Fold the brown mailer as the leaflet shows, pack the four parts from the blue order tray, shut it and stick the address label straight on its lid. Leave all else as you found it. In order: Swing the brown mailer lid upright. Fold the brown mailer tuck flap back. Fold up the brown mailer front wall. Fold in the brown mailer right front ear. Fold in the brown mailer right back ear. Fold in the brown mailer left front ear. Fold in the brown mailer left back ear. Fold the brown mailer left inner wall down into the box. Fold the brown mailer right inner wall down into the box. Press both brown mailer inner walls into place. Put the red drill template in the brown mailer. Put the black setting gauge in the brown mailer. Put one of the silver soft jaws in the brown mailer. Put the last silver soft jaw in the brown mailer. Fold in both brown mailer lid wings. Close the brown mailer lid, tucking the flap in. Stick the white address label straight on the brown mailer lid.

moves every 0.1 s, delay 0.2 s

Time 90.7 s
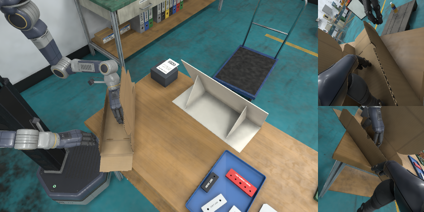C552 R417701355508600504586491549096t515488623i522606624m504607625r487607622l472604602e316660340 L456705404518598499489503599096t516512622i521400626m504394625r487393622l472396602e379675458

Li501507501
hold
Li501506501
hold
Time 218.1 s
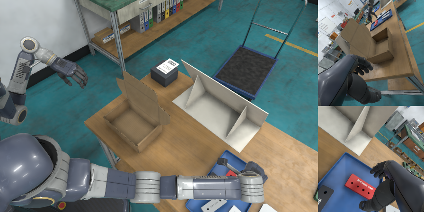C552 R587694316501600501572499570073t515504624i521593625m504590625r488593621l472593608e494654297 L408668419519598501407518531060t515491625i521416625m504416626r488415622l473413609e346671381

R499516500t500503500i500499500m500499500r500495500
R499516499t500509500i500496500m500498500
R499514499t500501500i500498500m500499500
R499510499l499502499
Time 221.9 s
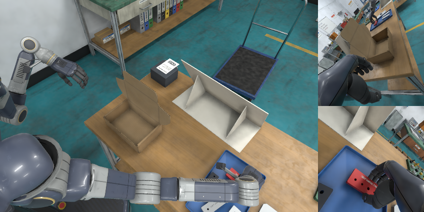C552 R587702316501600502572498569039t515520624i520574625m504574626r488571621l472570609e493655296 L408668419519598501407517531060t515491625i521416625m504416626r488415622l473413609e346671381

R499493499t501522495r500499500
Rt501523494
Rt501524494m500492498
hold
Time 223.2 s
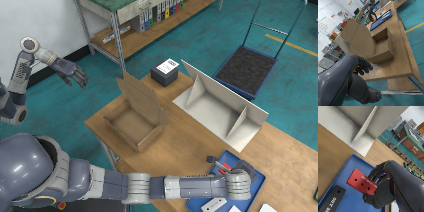C552 R574692319502600501572498570039t515520624i521573625m504574626r488571621l472570609e483663298 L408668419519598501407517531060t515491625i521416625m504416626r488415622l473413609e346671381

R459492513
R456493515500499500500
R454494516500499500500
R454494517500498501500
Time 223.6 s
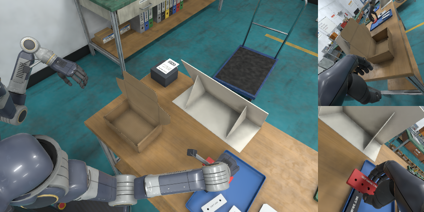C552 R557689325502600501570498571039t515520624i521573625m504574626r488571621l472570609e470670298 L408668419519598501407517531060t515491625i521416625m504416626r488415622l473413609e346671381

R455493518500498501500
R458492519t503525493
R460493519500499501500
R461493519
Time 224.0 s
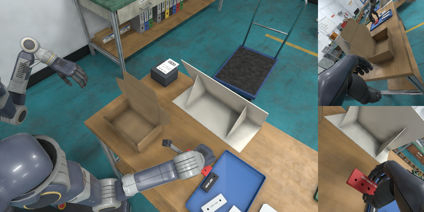C552 R537686333502600501569498572039t515520624i521573625m504574626r488571621l472570609e457674296 L408668419519598501407518531060t515491625i521416625m504416626r488415622l473413609e346671381

R461492519
R461492520
R461492522
R462492524
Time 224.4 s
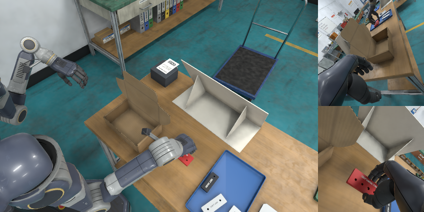C552 R520683343502600501569498573039t515521624i521574625m504574626r488571621l472570609e448676292 L408668419519598501407518531060t515491625i521416625m504416626r488415622l473413609e346671381

R465493524
R468495523
R469498524
R469499525
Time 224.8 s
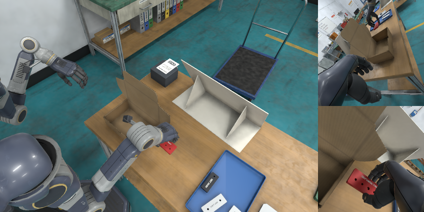C552 R505680354501600501569498573039t515521624i521574625m504574626r488571621l472570609e444676290 L408668419519598501407518531060t515491625i521416625m504416626r488415622l473413609e346671381

R470500526
R472501526
R474501524
R476502522
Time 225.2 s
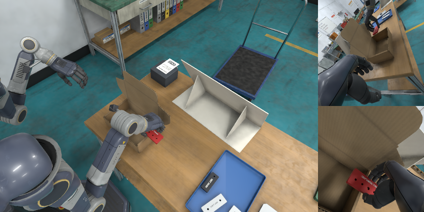C552 R492681366501600501569498573038t515521624i521574625m504574626r488571621l472570609e445676291 L408668419519598501407518531060t515491625i521416625m504416626r488415622l473413609e346671381

R480502520
R484502517
R489504513
R494507509
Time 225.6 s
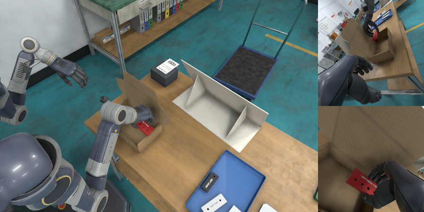C552 R483682376501600501569499573038t515521624i521574625m504574626r488571621l472570609e447676294 L408668419519598501407518531060t515491625i521416625m504416626r488415622l473413609e346671381

R497513506
R499519505
R499524504
R499525502
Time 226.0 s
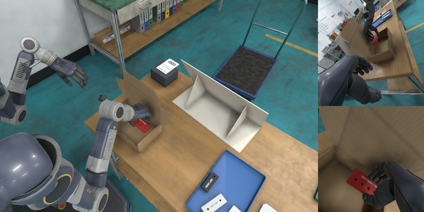C552 R481688380501600501569499573038t515521624i521574625m504574626r488571621l472570609e447676294 L408668419519598501407518531060t515491625i521416625m504416626r488415622l473413609e346671381

R499515500
R500504499
hold
R500499499
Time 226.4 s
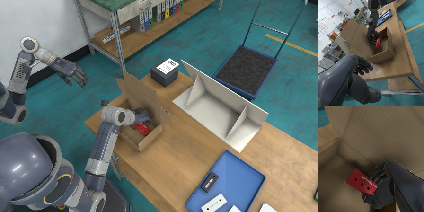C552 R481695381501600501569498573038t515521624i521574625m504574626r488571621l472570609e445676291 L408668419519598501407518531060t515491625i521416625m504416626r488415622l473413609e346671381

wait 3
R500498498
hold
hold
R500500499
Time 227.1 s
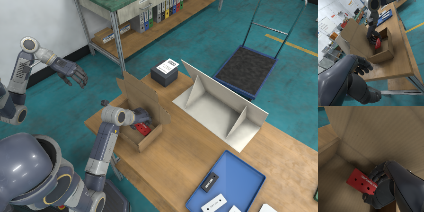C552 R481695380501600501569498573038t515521624i521574625m504574626r488571621l472570609e445676291 L408668419519598501407518531060t515491625i521416625m504416626r488415622l473413609e346671381

hold
R500503498
R500511496
R499515496
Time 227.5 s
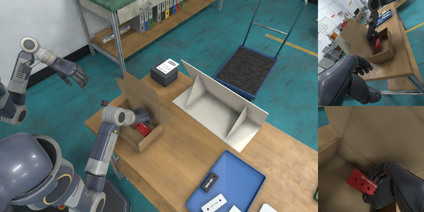C552 R481695380501600501568498573038t515521624i521574625m504574626r488571621l472570609e445676291 L408668419519598501407518531060t515491625i521416625m504416626r488415622l473413609e346671381

R499514497
R499512498
R500509499t501525493i500483496m500492497r500500501
R500507499
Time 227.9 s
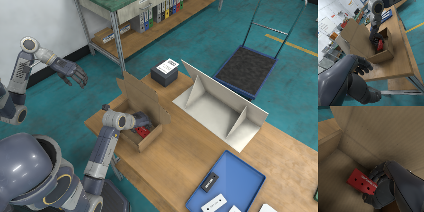C552 R481702379501600501568499573038t515521624i521574625m504574626r488571621l472570609e443676287 L408668419519598501407518531060t515491625i521416625m504416626r488415622l473413609e346671381

R500506499
Rt502522494i499489497r500495499
R500507498
Rt502521495m501494499r500496499
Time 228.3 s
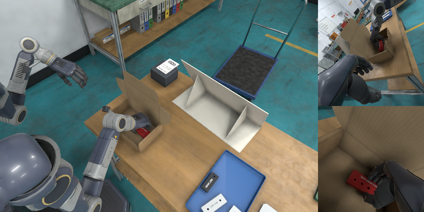C552 R481703380502600502569497573034t515522624i521570625m504573625r488571622l472570609e442676287 L408668419519598501407518531060t515491625i521416625m504416626r488415622l473413609e346671381

hold
hold
Rt501511498i500495499m500497500
Rt500501500i500501500m499500500
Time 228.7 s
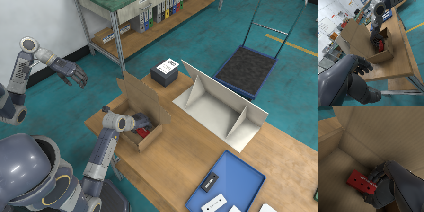C552 R481703380502600503568497573034t515522624i521569625m504572624r488567621l472570609e442676287 L408668419519598501407518531060t515491625i521416625m504416626r488415622l473413609e346671381

Rt500499500i500502500m500502500r500502500l500502500
Rt500498499i500504500m500504500r500504500l500503500
Rt500497500i500505501m500505501r500505500l500505500
Rt500494500i500510501m500508501r500511501l500511500
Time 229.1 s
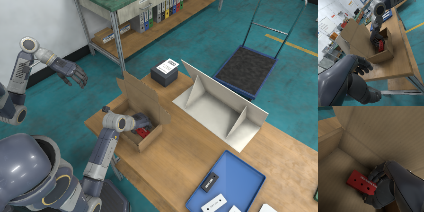C552 R481703380502600503568497573038t515519624i521569624m504574624r488568621l472571609e442676287 L408668419519598501407518531060t515491625i521416625m504416626r488415622l473413609e346671381

Ri500513502m500505501r500514501l500510500
Ri501516502r500510500
Ri501517502r500503500
Ri501506500
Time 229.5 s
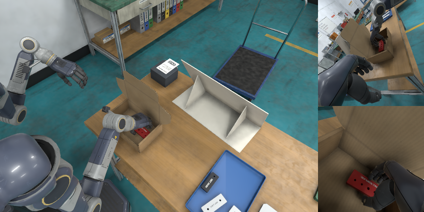C552 R481704380502600502568498573051t514514624i521579625m504581625r488581622l472582609e442676287 L408668419519598501407518531060t515491625i521416625m504416626r488415622l473413609e346671381

Ri500497500
Rt501503500i499500500
Rt501507500i500499500m500498500
Rt501501501i500497500m501500500
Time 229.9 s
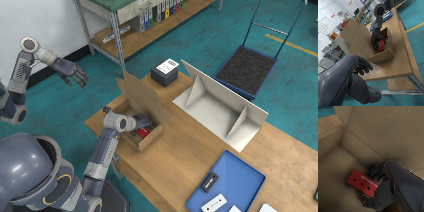C552 R481704380501600501569498573055t515513624i521584626m504580625r488581622l472583609e442676287 L408668419519598501407518531060t515491625i521416625m504416626r488415622l473413609e346671381

Rm500501500
R500498499m500501500
R500492498
R499483498
R498475497
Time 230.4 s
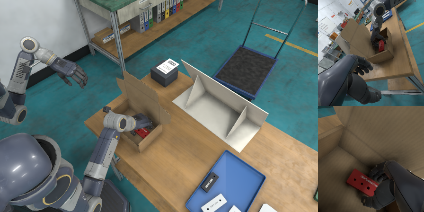C552 R481704379501600501569499573052t515514625i521581625m504581625r488581622l472583609e443676287 L408668419519598501407518531060t515491625i521416625m504416626r488415622l473413609e346671381

R499466493
R501456487
R505460482t500497500i500503500m500503500r500503500l500503500
R511476480
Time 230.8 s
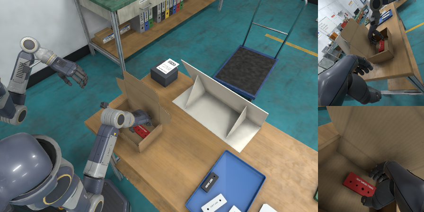C552 R481691377501600501569498573052t515514625i521580625m504581625r488581622l472583609e445676291 L408668419519598501407518531060t515491625i521416625m504416626r488415622l473413609e346671381

R520489476t500493500i500506500m500506500r500506500l500506500
R530495470
R537498467t500493500i500507500m500507500r500507500l501503499
R541499466l500503499
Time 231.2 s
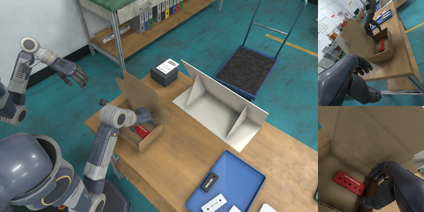C552 R487681368501600501568498573061t515509625i521585626m504585625r488586622l472589609e444676289 L408668419519598501407518531060t515491625i521416625m504416626r488415622l473413609e346671381

R541500467t500493500i500506500m500506500r500506500l500506498
R540501469m500504500r500504500
R539502470t500494499i500506500m500506500r500506500l499506497
R539502471500501499500i500504500
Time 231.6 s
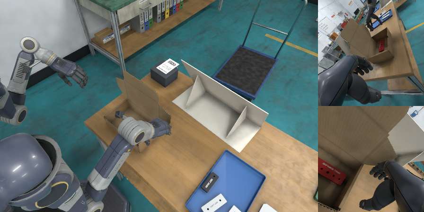C552 R505681353501600501568498573076t515501625i521592626m504592625r488593622l473593608e444676290 L408668419519598501407518531060t515491625i521416625m504416626r488415622l473413609e346671381

R540503472t500495500i500505500m500506500r500506500l499505498
R540505472500501500500t500496500
R538506472500501500500t500495500i500505500m500505500r500505500l499507497
R536507473l500504498
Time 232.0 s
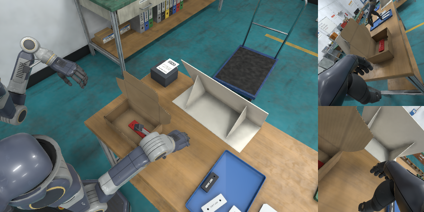C552 R523683340501600501569498572089t515495625i521598626m504598625r488599622l472596606e450676294 L408668419519598501407518531060t515491625i521416625m504416626r488415622l473413609e346671381

R534508475500501499500t500496499i500504499m500504500r500504500l500504498
R531508477
R527509479m500502500
R524510481
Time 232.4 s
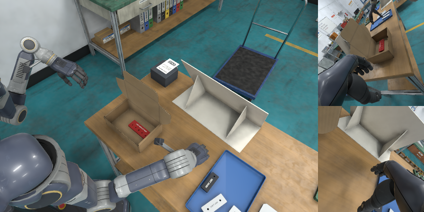C552 R539686329501600502570498572096t515491624i521603625m504603625r488604622l472602603e458674296 L408668419519598501407518531060t515491625i521416625m504416626r488415622l473413609e346671381

R523512483t500499500m500501500r500501500
R521514485
R519515487i500501500l500501500
R517516488
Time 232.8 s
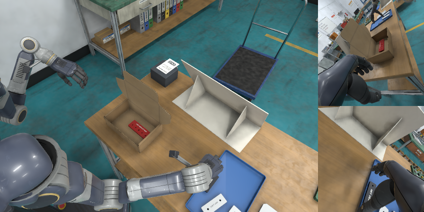C552 R550691321501600502570498572096t515489623i521604625m504605626r488605622l472603603e464672296 L408668419519598501407518531060t515491625i521416625m504416626r488415622l473413609e346671381

R512513491
R505506496
hold
hold
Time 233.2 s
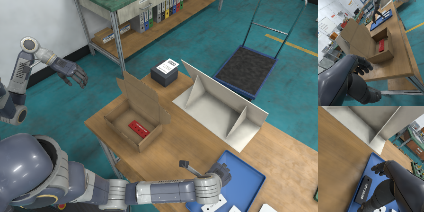C552 R556698316501600502570498572096t515489623i521605624m504605626r488606622l472602603e467671296 L408668419519598501407518531060t515491625i521416625m504416626r488415622l473413609e346671381

hold
hold
hold
R499500500
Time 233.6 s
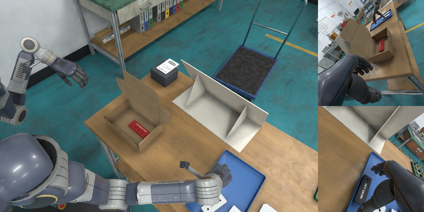C552 R556698317502600501570498571096t515489623i521605624m504605626r488606622l472602604e467671296 L408668419519598501407518531060t515491625i521416625m504416626r488415622l473413609e346671381

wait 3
R499505500
R498510501
R498511501
R499510500
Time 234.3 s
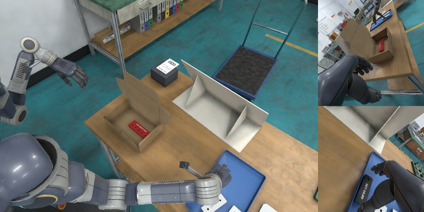C552 R556700317502600501570498571096t515489623i521605624m504605626r488606622l472602604e466672296 L408668419519598501407518531060t515491625i521416625m504416626r488415622l473413609e346671381

R499509500
R499507499
R499503499
hold
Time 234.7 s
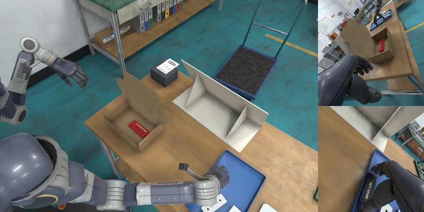C552 R556704317502600501570498571096t515489623i521605624m504605626r488606622l472602604e465672296 L408668419519598501407518531060t515491625i521416625m504416626r488415622l473413609e346671381

hold
Rt500507501i500495501m500496500r500496500l500496502
hold
Rt500515501i500488501m500488500r500489500l500490504
Ri500488500m500488500r500489500l500495502
Rt500506501m500489500r500489500l500496502
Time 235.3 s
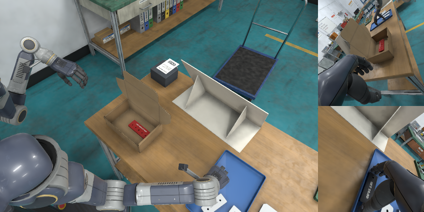C552 R555704317502600501570498571093t515493624i521600626m504602625r488602622l473597606e465672296 L408668419519598501407518531060t515491625i521416625m504416626r488415622l473413609e346671381

R500501500i500502500m500501500r500496500l499501500
Rt501518501i499496501m500498500r500498500
Rt502535499i499488501m500495500
Rt503545495i499479500m500490499l500501500
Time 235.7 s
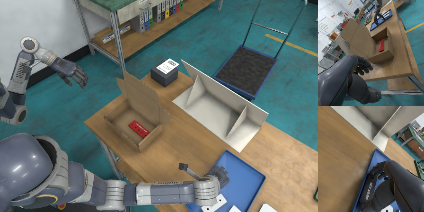C552 R556704317502600501570498571082t515497624i521594626m504594625r488591622l472591609e465672296 L408668419519598501407518531060t515491625i521416625m504416626r488415622l473413609e346671381

R500499500t502542495m500489499
R501496500i500478500m500487499
R501492499i500477500
R500489498t502539495
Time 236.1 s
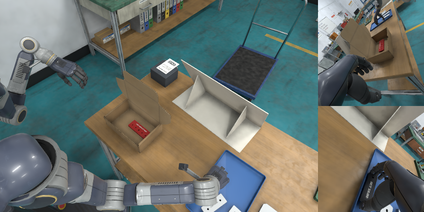C552 R556704317501600501570499571078t515502625i521595626m504595625r488590622l472591609e465672296 L408668419519598501407518531060t515491625i521416625m504416626r488415622l473413609e346671381

R499489498
R499489499
R500489499
R500489499
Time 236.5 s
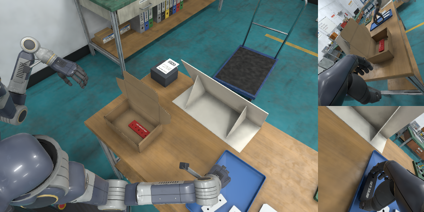C552 R556700317502600501570498571078t515502625i521595626m504595625r488590622l472591609e466672296 L408668419519598501407518531060t515491625i521416625m504416626r488415622l473413609e346671381

R500492499
hold
hold
hold
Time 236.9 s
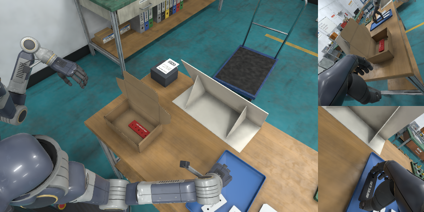C552 R556697317502600501570498571078t515502625i521595626m504595625r488590622l472591609e467671296 L408668419519598501407518531060t515491625i521416625m504416626r488415622l473413609e346671381

R490492503
R481486507
R477484510
R475485512
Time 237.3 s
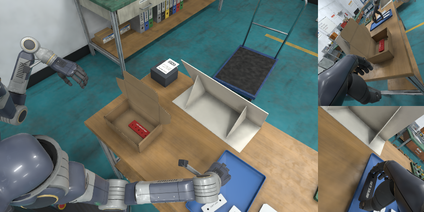C552 R552694318502600501570498571078t515502625i521595626m504595625r488590622l472591609e465672296 L408668419519598501407517531060t515491625i521416625m504416626r488415622l473413609e346671381

R472486514
R468487518500499501500
R464488521
R463488523500499500500
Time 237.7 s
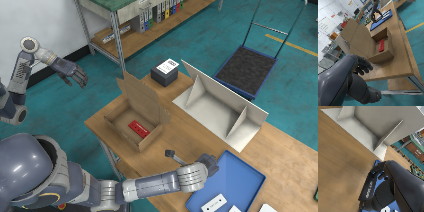C552 R540688325502600501570498572078t515502625i521595626m504595625r488590622l472591609e457674295 L408668419519598501407517531060t515491625i521416625m504416626r488415622l473413609e346671381

R462489524500498500500
R463489524
R464490524
R464491524
